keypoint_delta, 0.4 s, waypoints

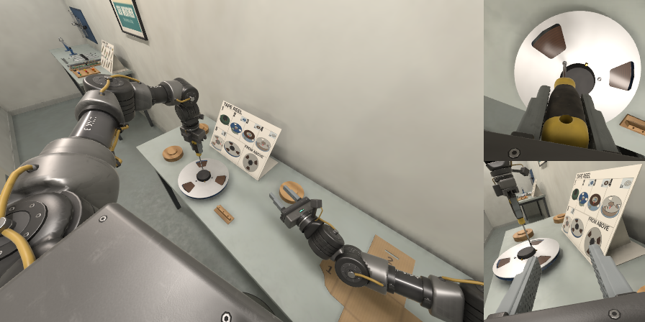R 139 538 355, -50 9 86, 87 0 50, 55. L -217 559 618, 0 100 0, 84 0 -53, 33. Base. Head 30 46. Camera 749, 0 72 69, 100 0 0

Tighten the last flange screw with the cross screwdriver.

R500500499500500501500500501 L502500499475499535525499465 B500500501
